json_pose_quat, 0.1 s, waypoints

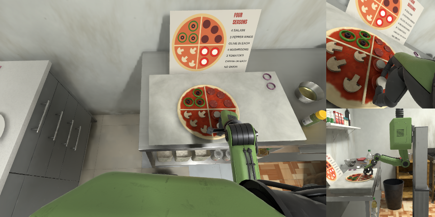R 388 -224 970, 0 0 -100, 97 -23 0, 14, tips 17 26 107, 18 66 108, 6 44 68, -10 41 60. Camera 114 4 1623, 47 3 -88, 7 -100 0
{"arm": {"position": [0.388, -0.224, 0.970], "rotation": [0.001, -0.785, -0.620, -0.001], "gripper": 0.014, "thumb": [0.017, 0.026, 0.107], "index": [0.018, 0.066, 0.108], "middle": [0.006, 0.044, 0.068], "ring": [-0.010, 0.041, 0.060]}}

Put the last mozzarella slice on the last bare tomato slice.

{"arm": {"position": [0.388, -0.223, 0.975], "rotation": [0.003, -0.785, -0.620, 0.001], "gripper": 0.017, "thumb": [0.016, 0.023, 0.107], "index": [0.017, 0.068, 0.108], "middle": [0.006, 0.045, 0.067], "ring": [-0.010, 0.041, 0.059]}}
